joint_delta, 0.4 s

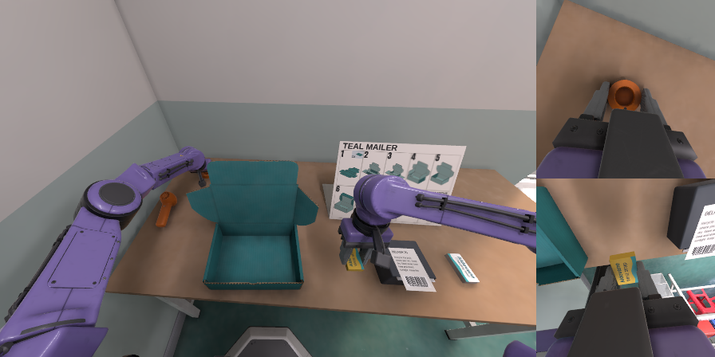R joints 127 67 60 136 -34 -108 99, 318 -216 143, -18 -2 -98, -1 -100 2, 38. L joints 95 21 44 42 -58 -40 39, 777 309 20, 56 7 -83, 12 -99 0, 57. Torso joints 694. Base. Head 1 45. Camera 132 1 613, 71 1 -70, 1 -100 0

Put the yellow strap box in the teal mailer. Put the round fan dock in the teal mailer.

R426235583422478656575491 L499500500500500501499490 E500500
